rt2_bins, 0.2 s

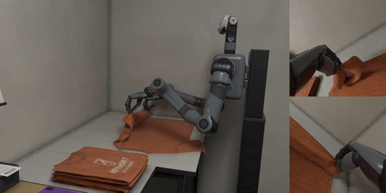R 607 -216 73, 28 1 -96, 96 7 28, 0, tips 18 43 121, 24 58 124, 6 59 125, -13 53 121. L 559 236 169, 29 8 -96, -92 -26 -30, 0, tips 16 -45 121, 24 -56 125, 6 -55 124, -13 -49 121. Base. Camera -24 1738 550, 31 -93 -18, -95 -32 3

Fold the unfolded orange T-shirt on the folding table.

0 127 128 125 128 121 128 255 128 128 128 128 128 128 128 128 128 128 128 128 116 127 120 130 122 140 255 128 128 128 128 128 128 128 128 128 128 128 128 128 128 128
